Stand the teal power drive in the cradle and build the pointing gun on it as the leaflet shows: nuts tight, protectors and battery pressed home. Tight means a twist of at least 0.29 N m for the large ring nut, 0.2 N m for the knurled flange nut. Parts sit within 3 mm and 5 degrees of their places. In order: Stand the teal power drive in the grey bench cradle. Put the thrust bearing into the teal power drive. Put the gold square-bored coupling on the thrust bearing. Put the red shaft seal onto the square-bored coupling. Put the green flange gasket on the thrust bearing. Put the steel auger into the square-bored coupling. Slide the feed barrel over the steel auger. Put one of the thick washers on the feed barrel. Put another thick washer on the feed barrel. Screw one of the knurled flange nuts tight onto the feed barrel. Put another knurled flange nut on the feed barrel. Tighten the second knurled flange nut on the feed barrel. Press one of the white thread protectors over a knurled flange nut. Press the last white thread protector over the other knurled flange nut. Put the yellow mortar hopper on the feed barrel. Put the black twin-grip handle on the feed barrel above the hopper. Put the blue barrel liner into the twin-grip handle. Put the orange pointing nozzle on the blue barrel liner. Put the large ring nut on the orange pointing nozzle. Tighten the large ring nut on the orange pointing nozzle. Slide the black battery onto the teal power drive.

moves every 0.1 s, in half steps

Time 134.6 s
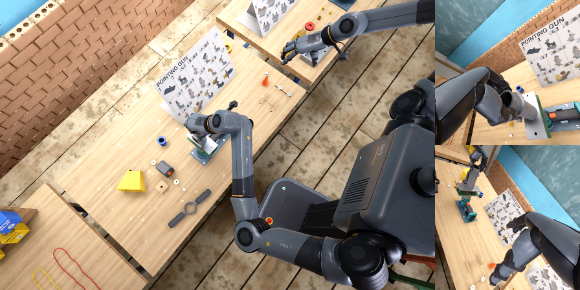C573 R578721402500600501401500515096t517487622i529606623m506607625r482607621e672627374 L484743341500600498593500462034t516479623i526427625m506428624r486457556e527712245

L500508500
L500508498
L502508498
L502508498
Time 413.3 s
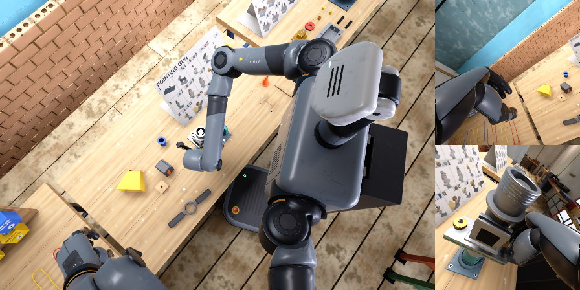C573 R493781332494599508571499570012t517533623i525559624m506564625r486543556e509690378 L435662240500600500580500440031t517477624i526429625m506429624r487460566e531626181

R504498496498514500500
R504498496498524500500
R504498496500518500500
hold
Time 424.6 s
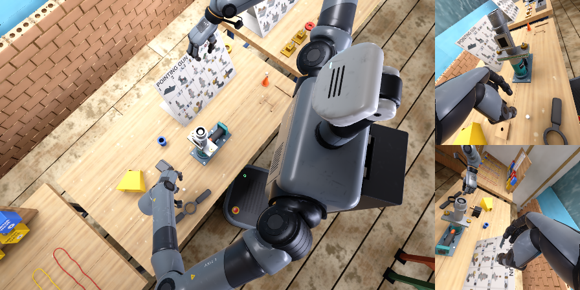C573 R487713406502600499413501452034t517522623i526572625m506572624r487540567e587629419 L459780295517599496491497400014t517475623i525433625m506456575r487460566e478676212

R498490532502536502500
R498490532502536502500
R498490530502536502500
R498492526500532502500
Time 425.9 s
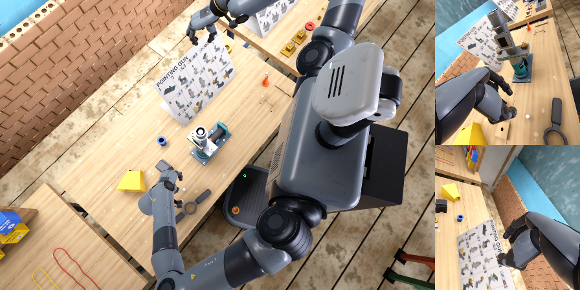C573 R486711417500600500400500493034t517522623i526572625m506572624r487540567e592625416 L459781295517599496491497400014t517475623i525433625m506456575r487460566e478676212

R500528500e502532500 L500526500e500526500
R500540500e502542500 L500540500e500540500
R500550500e498544502 L500550500e500546502
R498550500e496542502 L500552500e500548504
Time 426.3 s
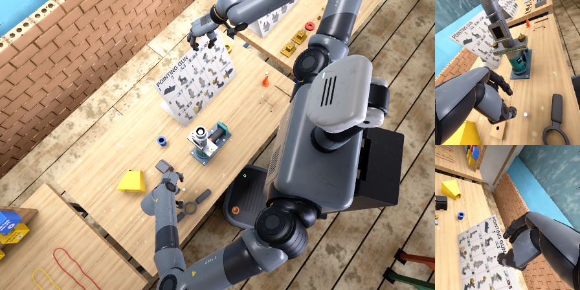C573 R486721417500600500400500493034t517522623i526572625m506572624r487540567e592634416 L459790295517598496491497400014t517475623i525433625m506456575r487460566e478684212

R500548500e498542502 L500548500e500546502
R500542500e500542500 L500542500e500542500
R500538498e502542500 L500538500e500540498
R502538500e502540498 L500538500e500540498
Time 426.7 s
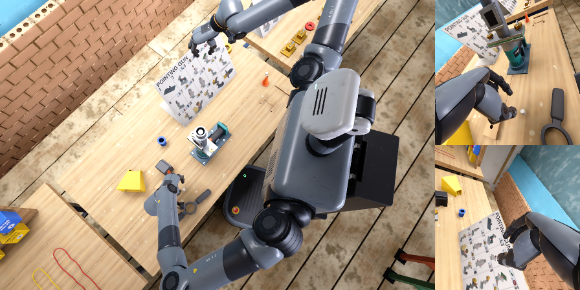C573 R486730417500600500400500493034t517522623i526572625m506572624r487540567e592643417 L459800295517599496491497400014t517475623i525433625m506456575r487460566e478694213

R500544500e500542500 L500544500e500544500
R500544500e500544500 L500542500e500542500
R500542500e502544500 L500542500e500542500
R500540500e502542500 L500540500e500542500
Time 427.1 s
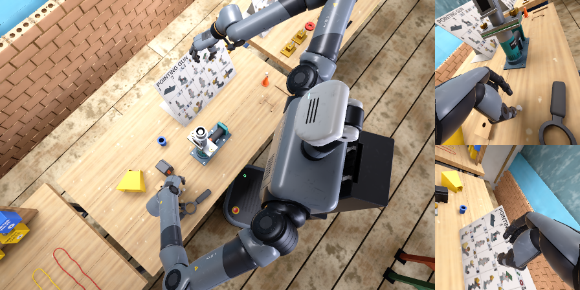C573 R486740417500600500400500493034t517522623i526572625m506572624r487540567e592653417 L459809295517598496491497400014t517475623i525433625m506456575r487460566e478703213

R500532500e502538498 L502534500e500536498
R500520500e504530496 L500520500e500524496
L500508498
L500502498
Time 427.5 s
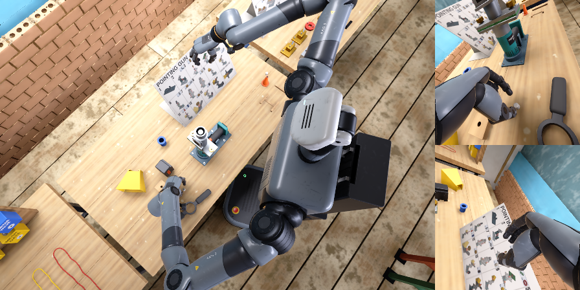C573 R486743417500600500400500493034t517522623i526572625m506572624r487540567e592659416 L459813294517599496491497400014t517475623i525433625m506456575r487460566e478709212

hold
hold
hold
L500510500
L500522500
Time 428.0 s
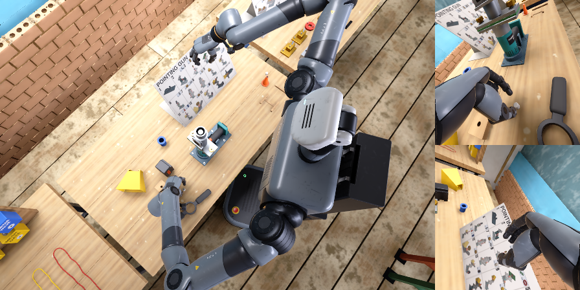C573 R486743417500600500400500493034t517522623i526572625m506572624r487540567e592659416 L459814295517599496491497400014t517475623i525433625m506456575r487460566e478709212

L500530500
L500532500
L500528500
L502522500
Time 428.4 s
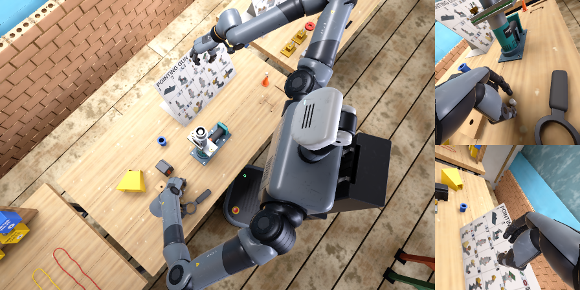C573 R486743417500600500400500493034t517522623i526572625m506572624r487540567e592659416 L459820295517598496491497400014t517475623i525433625m506456575r487460566e479714215

hold
hold
L500500500t500497500i500503500
Lt500495500i499505500
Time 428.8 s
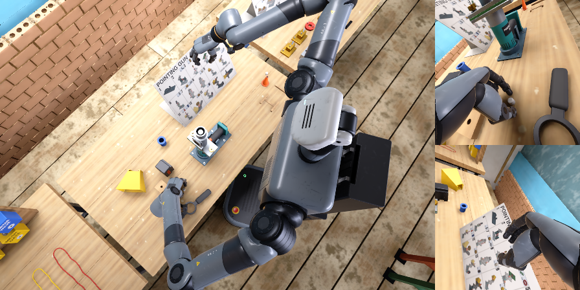C573 R486743417500600500400500493034t517522623i526572625m506572624r487540567e592659416 L459822294517599496491497400013t517474623i525433625m506456575r487460566e479715215

Li499506500
Lt500496500i499506500
Lt500497500i499506500
Lt500497500i499506500
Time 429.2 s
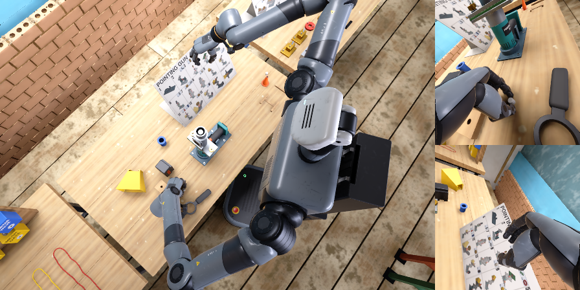C573 R486743417500600500400500493034t517522623i526572625m506572624r487540567e592659416 L459822295517599496491497400004t517469623i525441625m506456575r487460566e479715215

Lt500496500i499506499
Lt501500500i500503499
Lt501496499i500505498m500500499r500500499
Lt501492498i499508497m500500497r500500497
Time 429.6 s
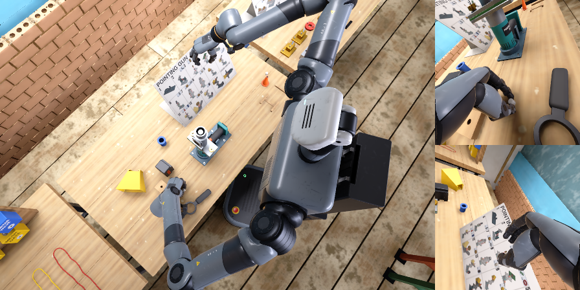C573 R486743417500600500400500493034t517522623i526572625m506572624r487540567e592659416 L459822295517599496491497400002t517469624i524444625m506456575r487460566e479715215

Lt501489497i499510496
Lm500500497r500500497
Lt502489497i499510496m500500497r500500497
Lm500500497r500500497
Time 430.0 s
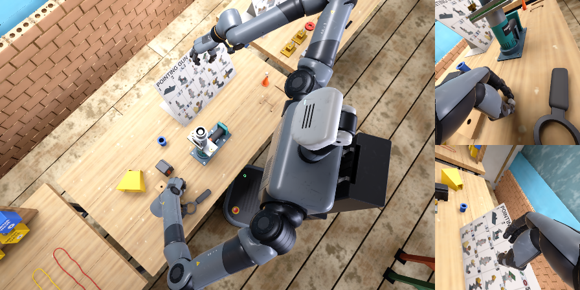C573 R486743417500600500400500493034t517522623i526572625m506572624r487540567e592659416 L459822295517599496491497400000t516467623i524445625m506456571r487460562e479715215

Lm500500497r500500497
L500498500m500500497r500500497
L500486500
L500470500m500500497r500499498
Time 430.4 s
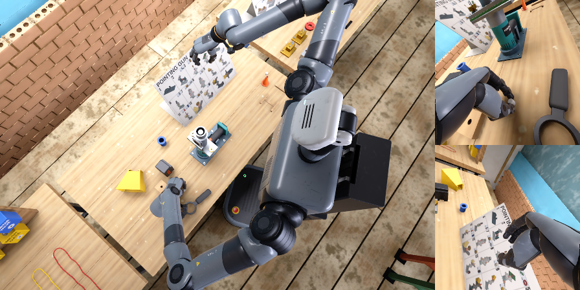C573 R486743417500600500400500493034t517522623i526572625m506572624r487540567e592659416 L459820295517599496491497400000t515467623i524445625m506456567r487460559e479714214

L500460500500504500500
L500460500502508500500
L500462500502516498500m500499498r500499499
L502464500504526498500e494486502
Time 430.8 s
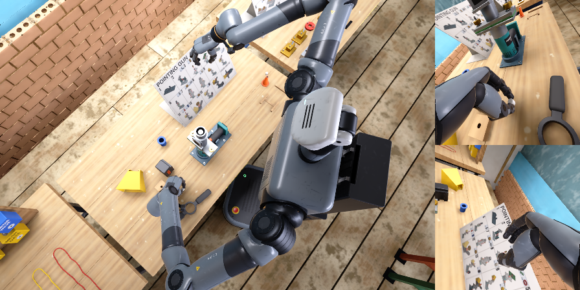C573 R486743417500600500400500493034t517522623i526572625m506572624r487540567e592659416 L459812294517599496484498401000t515467623i524445625m506456565r487459557e478710212

L504464502504532498500
L506468502504534498500
L512474502502536498500
L518478504500536498500
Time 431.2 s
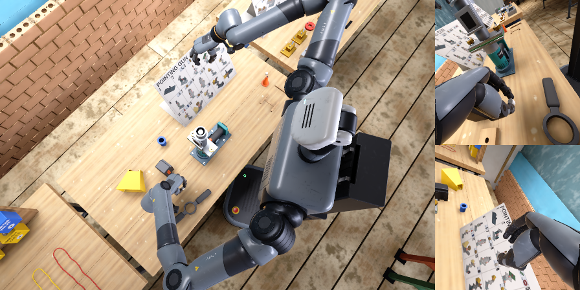C573 R486743417500600500400500493034t517522623i526572625m506572624r487540567e592658416 L461805295516599494460501409001t515467623i524445625m506455564r487458557e477708213

L522482506498536500500
L522484504498536500500
L522484504498538500500t504489497r500499499
L524484506500538500500e486494524
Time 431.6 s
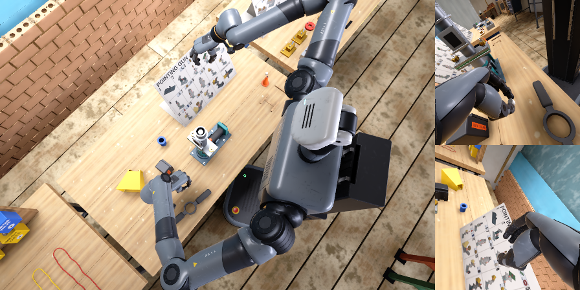C573 R486743417500600500400500493034t517522623i526572625m506572624r487540567e592658416 L466801295513599490436500423001t516467623i524445625m506455564r486458557e475708217

L524484504500536500500e486490522
L524484504500536500500
L524484506498536502500
L524486504498536502500
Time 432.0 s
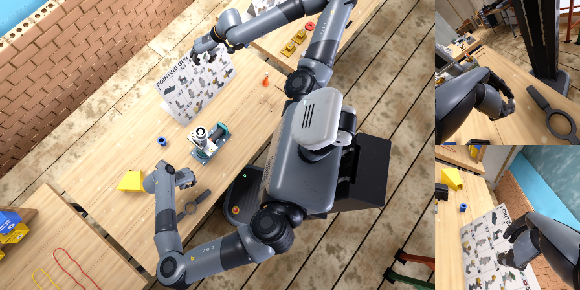C573 R486743417500600500400500493034t517522623i526572625m506572624r487540567e592659416 L471798296509599486417499444001t516467623i524445625m506455564r486457556e472706222

L524484504500536500500
L524484504500536500500
L524484504500538500500
L524484504498538500500
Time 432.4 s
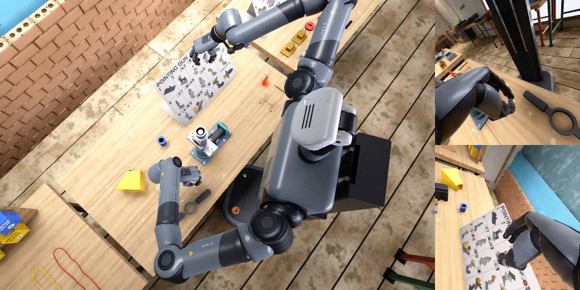C573 R486743417500600500400500493034t517522623i526572625m506572624r487540567e592659416 L476794297504599485405499470001t516467623i524445625m506455564r486457556e471706226

L524484504498536502500e490490526
L524484504500536502500e490488524
L524486504500536500500e492492524
L524484504500536500500
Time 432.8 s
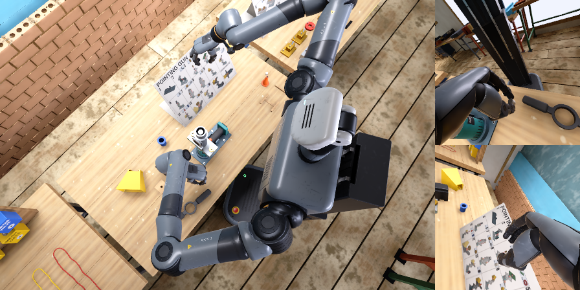C573 R486743417500600500400500493034t517522623i526572625m506572624r487540567e592659416 L481791298498599484400498497001t516467623i524445625m506455564r486457556e468704231

L524484504500536502500
L524484504500536502500
L524484504500536500500
L522484504500536500500
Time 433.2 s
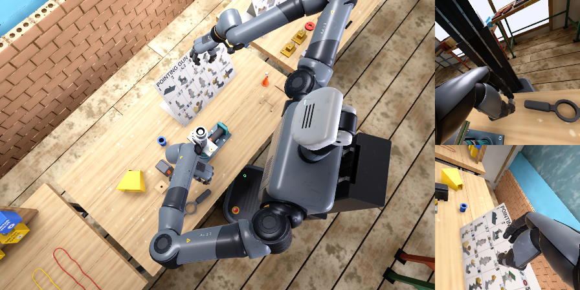C573 R486743417500600500400500493034t517522623i526572625m506572624r487540567e592659416 L486788299493599486403497525001t516467623i524445625m506455564r486457556e467703236

L522484506500536500500
L520486506500536500500
L518486508500536500500e494488532
L516484510500536500500
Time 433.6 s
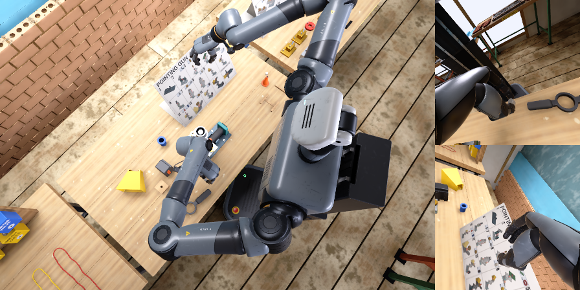C573 R486743417500600500400500493034t517522623i526572625m506572624r487540567e592659416 L490784300489599489414496550001t516467623i524445625m506455564r486457556e466701242

L514482512500536500500
L512484512500536502500
L508484516500536502500
L508484518500536500500
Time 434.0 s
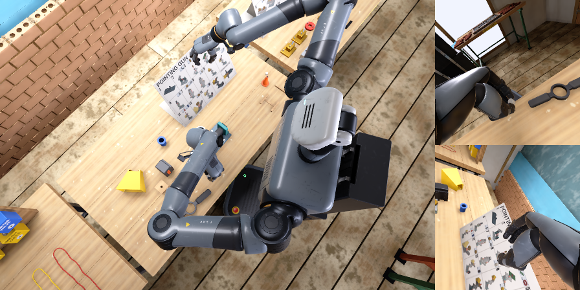C573 R486743417500600500400500493034t517522623i526572625m506572624r487540567e592659416 L493781304486599493431496572001t516467623i524445625m506455564r486457556e465699249

L506484518500536500500
L504484520500536500500
L502484522500536500500
L502482522500536500500e502484536
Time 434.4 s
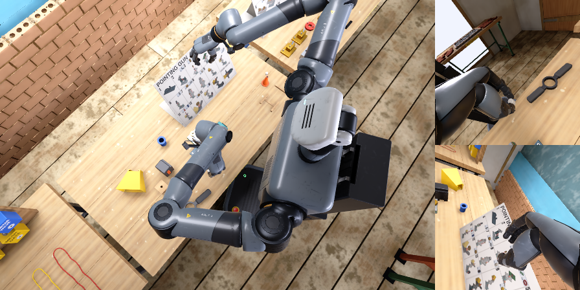C573 R486743417500600500400500493034t517522623i526572625m506572624r487540567e592659416 L493777308485599497454496589001t516467623i524445625m506455564r486457556e465698257

L502482520500536500500e502468540
L502484520500536500500e502460540
L502484522500536500500e504468536
L502482522500536500500e506476532
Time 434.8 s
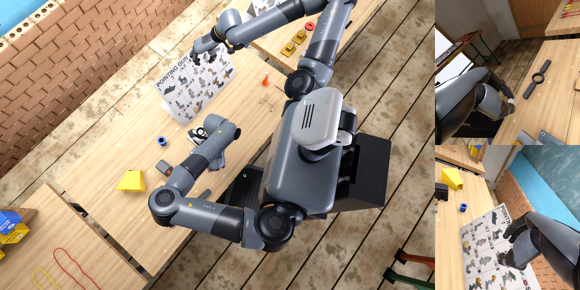C573 R486743417500600500400500493034t517522623i526572625m506572624r487540567e592659416 L494774313485599501480496598001t516467623i524445625m506455564r486457556e466691265

L502482520500536500500e506468530
L500484520500536500500e508460534
L500484522500536500500e508464528
L502484522500536500500e508478522
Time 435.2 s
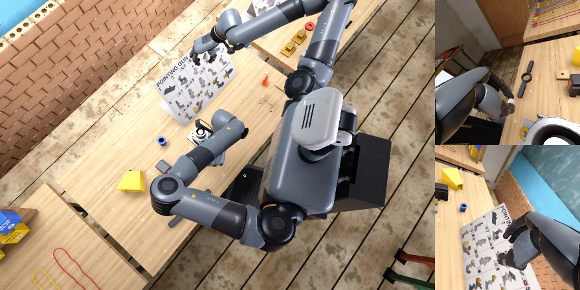C573 R486743417500600500400500493034t517522623i526572625m506572624r487540567e592659416 L494770318486599505508496600001t516467623i524445625m506455564r486457556e468683272

L502482522500536500500e508482520
L502482520502536500500e506478514
R500500498 L502482520502536500500e512466522
L502484522500536502500e514454524
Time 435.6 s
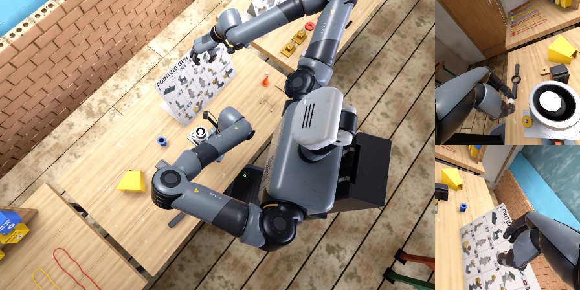C573 R486743417500600500400500493034t517522623i526572625m506572624r487540567e592659416 L494766322488599510535495594001t516467623i524445625m506455564r486457556e469678276

L500484522500536502500e512464518
L500484522500536500500i499509497e508476510
L502484520500536500500
L500486518500536500500
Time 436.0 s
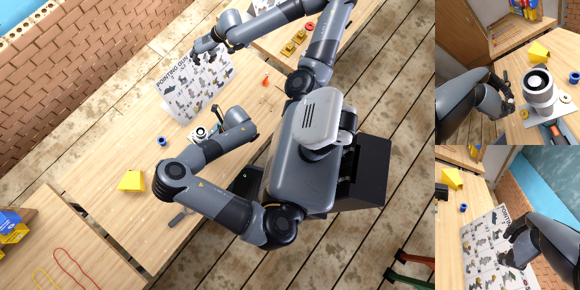C573 R486743417500600500400500493034t517522623i526572625m506572624r487540567e592659416 L495763327490599512559496581001t516467623i524444625m506455564r486457556e471671279

L500496516500536500500
L500510512500536500500
L502522506500534500500
L500530502500532500500
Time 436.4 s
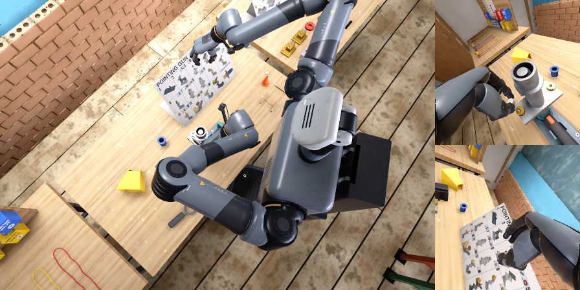C573 R486743417500600500400500493034t517522623i526572625m506572624r487540567e592659416 L495765330494599514579496562001t517467623i524444625m506455564r486457556e472670279

L500530500502526500500e508486510
L500528498502518500500e516474520
L500526498500510500500e512486518
L500524500
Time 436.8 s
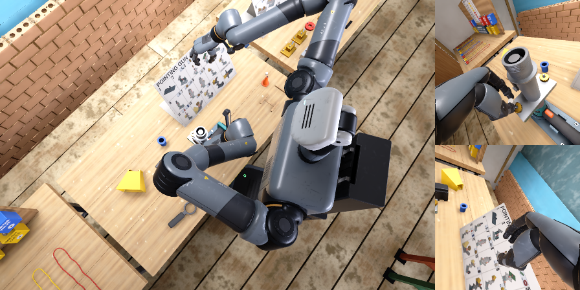C573 R486743417500600500400500493034t517522623i526572625m506572624r487540567e592659416 L495771330496599515587496549001t517467623i524444625m506455564r486457556e474667283

L500514500
hold
L498500498
hold
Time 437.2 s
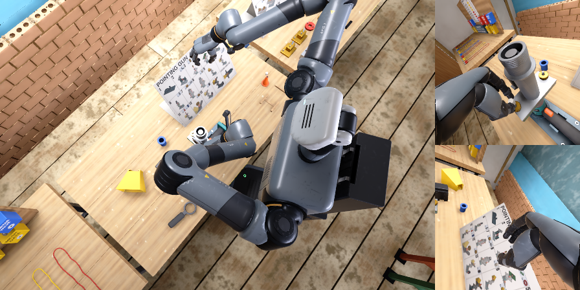C573 R486743417500600500400500493034t517522623i526572625m506572624r487540567e592659416 L495773330496599515587496549001t517467623i524444625m506455564r486457556e474668283

hold
hold
L502500500
L502502500502500500500
L502506498502500502500
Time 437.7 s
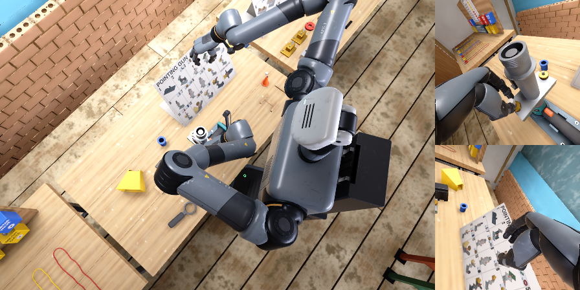C573 R486743417500600500400500493034t517522623i526572625m506572624r487540567e592659416 L495773330496599516587496549001t517467623i524444625m506455564r486457556e474668283

L502508498502500502500
L502510500
L500510500
L500510500
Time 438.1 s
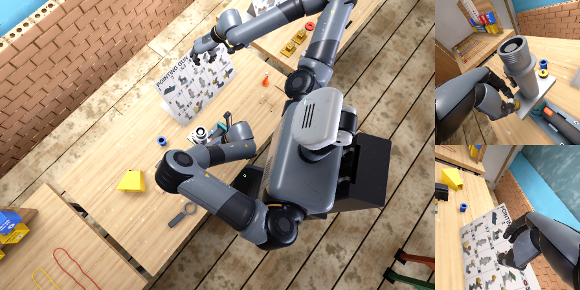C573 R486743417500600500400500493034t517522623i526572625m506572624r487540567e592659416 L495775330495598517587496549001t517467623i524444625m506455564r486457556e474670284

L500510500
L500506500
hold
L500500500
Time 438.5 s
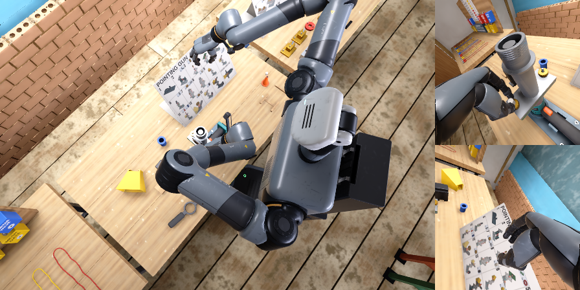C573 R486743417500600500400500493034t517522623i526572625m506572624r487540567e592659416 L495776330495598517587496549001t517467623i524444625m506455564r486457556e475671285

hold
hold
hold
hold
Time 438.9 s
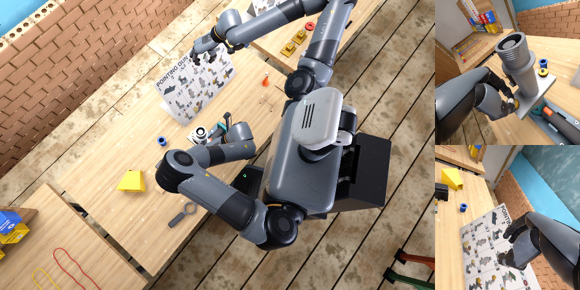C573 R486743417500600500400500493034t517522623i526572625m506572624r487540567e592659416 L495776330495598517587496549001t517467623i524444625m506455564r486457556e475671285

hold
Lt502492498i499507498
Lt501498499i500502499
Lt500501500i500499500
Lt500502500i500499500
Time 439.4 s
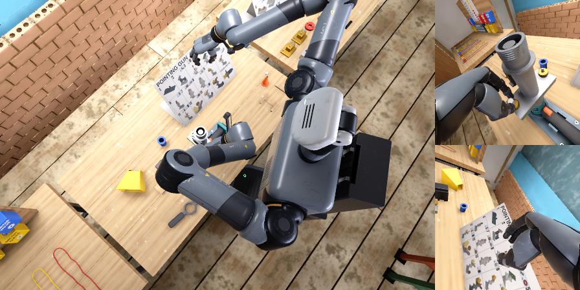C573 R486743417500600500400500493034t517522623i526572625m506572624r487540567e592659416 L495776330495598517587496549002t516468623i524443625m506455564r486457556e475671285

Lt500502500i500498500
Lt500502500i500498500
Lt500504500i500494500m500501502r500501502
Lm500500506r500502506
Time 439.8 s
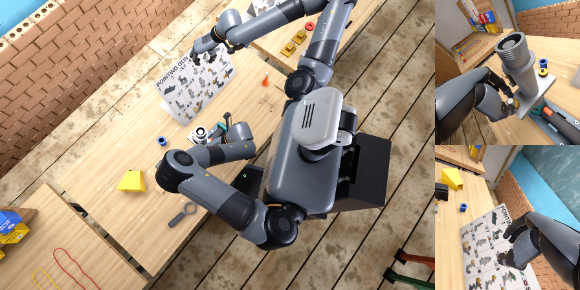C573 R486743417500600500400500493034t517522623i526572625m506572624r487540567e592659416 L495776330495598517587496549006t516470623i525440625m506455564r486457556e475671285

Lt500501500m500502507r500502507
Lm500501507r500502506
L502498498t501499500m500500505r500501505
L502490498m500499504
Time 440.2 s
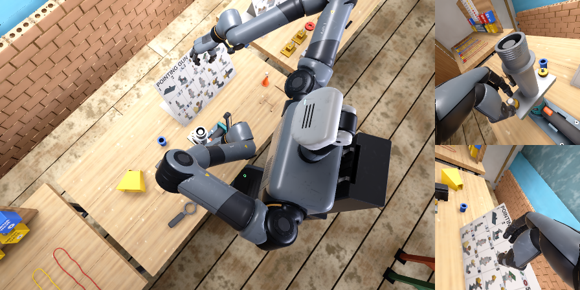C573 R486743417500600500400500493034t517522623i526572625m506572624r487540567e592659416 L495776330495598517587496549008t516472623i525436625m506457573r487460564e475671285

L502484500t500497500i499505499r500500502
L502482500t500496500i499507499
L500484500t500496500
Lt500496500i499505500
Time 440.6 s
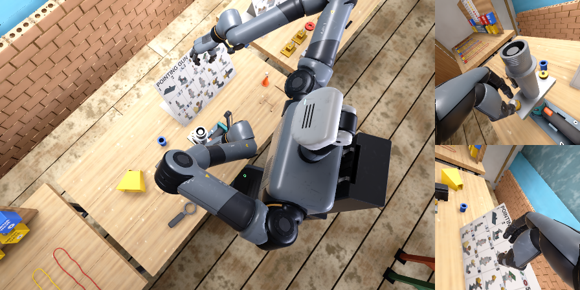C573 R486743417500600500400500493034t517522623i526572625m506572624r487540567e592659416 L495773330495598517587496549002t517468623i524442625m506456575r487460566e474668284

L500498500498500500500t500497500i500504500
Lt500497500i500504500
Lt500496500i500505500
Lt500496500
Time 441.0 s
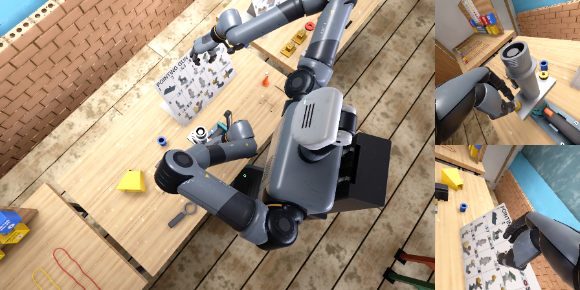C573 R486743417500600500400500493034t517522623i526572625m506572624r487540567e592659416 L495773330495599516587496549000t517464623i524447625m506456575r487460566e475668284

Lt500496500i500503500
L500502500t500496500
L500504500t500496500
L500508500t500497499i499505498
